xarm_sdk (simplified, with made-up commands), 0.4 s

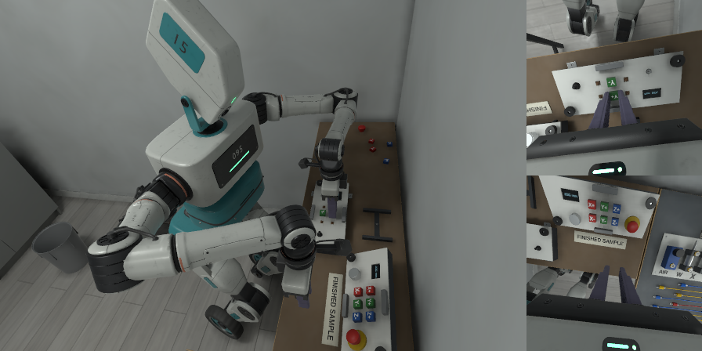R 467 -231 169, 0 0 -100, 32 -95 0, 23. L 385 121 53, 2 -1 -100, -31 95 -1, 19. Base. Camera 664 -516 868, -48 57 -67, 84 53 -16
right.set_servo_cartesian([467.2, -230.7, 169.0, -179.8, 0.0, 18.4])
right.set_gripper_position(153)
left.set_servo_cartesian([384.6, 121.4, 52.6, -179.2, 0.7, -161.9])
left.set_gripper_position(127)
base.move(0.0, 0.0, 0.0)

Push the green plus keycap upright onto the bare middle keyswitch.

right.set_servo_cartesian([467.6, -230.3, 168.9, -179.9, 0.1, 18.4])
left.set_servo_cartesian([387.6, 124.6, 48.6, -180.1, 0.7, -161.8])
left.set_gripper_position(59)
base.move(0.0, 0.1, 0.0)
